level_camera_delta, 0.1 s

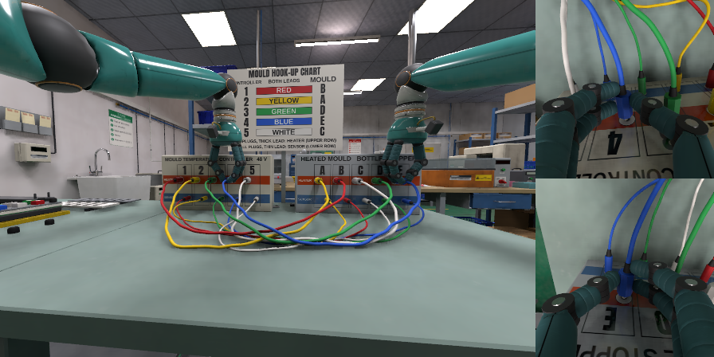R 349 20 460, 1 100 9, -100 1 -6, 10, tips 0 -13 145, 12 13 147, -12 15 147. L -114 21 500, 1 100 9, -97 -2 25, 9, tips 0 13 145, 12 -13 146, -12 -14 147. Base. Camera 126, 0 5 100, 100 0 0

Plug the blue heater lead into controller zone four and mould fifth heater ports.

R500500503500500500490t500513495i500492497m500489496 L501501503500500500491t500484492i500511496m500515494 B500500500
